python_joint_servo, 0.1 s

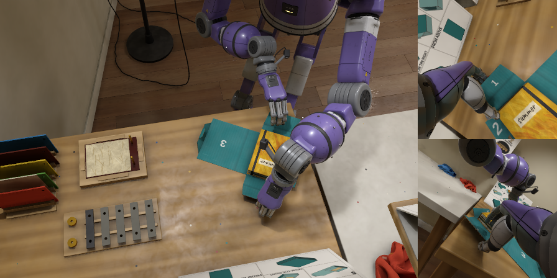R joints 27 17 -54 133 -15 -60 25, 357 87 853, 37 27 -89, 72 52 45, 53, tips 15 13 125, 21 81 126, 4 81 126, -13 81 122. L joints 84 16 -34 64 35 -96 12, 613 153 862, -41 8 -91, -89 16 42, 84, tips 15 3 125, 21 -96 126, 4 -96 125, -12 -96 122. Torso joints 408. Base. Camera 1033 138 1902, -43 -18 -88, -40 92 0
right.servo_j([0.479, 0.294, -0.946, 2.330, -0.264, -1.045, 0.436])
right.gripper.move(0.053)
right.move_thumb(0.015, 0.013, 0.125)
right.move_index(0.021, 0.081, 0.126)
right.move_middle(0.004, 0.081, 0.126)
right.move_ring(-0.013, 0.081, 0.122)
left.servo_j([1.463, 0.273, -0.598, 1.114, 0.617, -1.669, 0.207])
left.gripper.move(0.084)
left.move_thumb(0.015, 0.003, 0.125)
left.move_index(0.021, -0.096, 0.126)
left.move_middle(0.004, -0.096, 0.125)
left.move_ring(-0.012, -0.096, 0.122)
torso.move(0.408)
base.move(0.000, 0.000, 0.000)

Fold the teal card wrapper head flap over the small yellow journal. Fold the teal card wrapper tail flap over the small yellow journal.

right.servo_j([0.520, 0.287, -0.924, 2.285, -0.218, -1.026, 0.432])
right.move_middle(0.004, 0.081, 0.125)
right.move_ring(-0.013, 0.082, 0.122)
left.servo_j([1.406, 0.302, -0.590, 1.231, 0.620, -1.710, 0.249])
left.move_middle(0.003, -0.097, 0.125)
left.move_ring(-0.012, -0.097, 0.122)
